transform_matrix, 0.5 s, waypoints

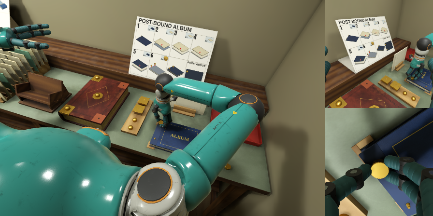R 446 -137 42, 1 -1 -100, -51 -86 0, 15, tips 0 -18 145, 12 15 146, -12 15 146. L 402 303 384, 63 -77 -7, -77 -63 3, 126, tips 0 75 145, 12 -74 147, -12 -74 147. Base. Camera -59 -245 676, 68 14 -72, 28 -96 7
right matrix: 0.860 -0.511 0.008 0.446 -0.511 -0.860 -0.005 -0.137 0.010 0.001 -1.000 0.042; gripper: 0.015; thumb: 0.000 -0.018 0.145; index: 0.012 0.015 0.146; middle: -0.012 0.015 0.146
left matrix: 0.068 -0.772 0.632 0.402 -0.036 -0.635 -0.772 0.303 0.997 0.030 -0.071 0.384; gripper: 0.126; thumb: 0.000 0.075 0.145; index: 0.012 -0.074 0.147; middle: -0.012 -0.074 0.147
base: 0.000 0.000 0.000

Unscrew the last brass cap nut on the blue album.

right matrix: 0.839 0.544 0.013 0.445 0.544 -0.839 -0.005 -0.137 0.008 0.012 -1.000 0.043; gripper: 0.001; thumb: 0.000 -0.005 0.140; index: 0.012 0.006 0.143; middle: -0.012 0.006 0.143
left matrix: 0.067 -0.772 0.632 0.402 -0.036 -0.635 -0.772 0.303 0.997 0.029 -0.070 0.384
